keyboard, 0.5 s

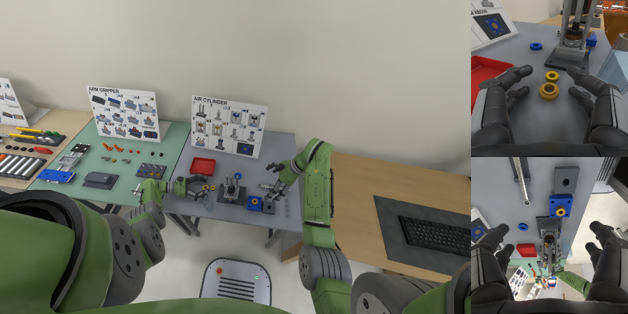R 152 649 333, -40 91 6, -14 0 -99, 119, tips 18 -68 146, 18 68 147, -18 68 147, -18 -68 147. L -155 802 394, 95 26 16, 17 0 -99, 49, tips 18 33 147, 18 -32 146, -18 -40 146, -18 40 146. Base. Camera 829, 0 81 59, 100 0 0

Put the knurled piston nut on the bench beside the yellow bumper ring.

L> r13 middle 0 6 0 ring 0 -4 1
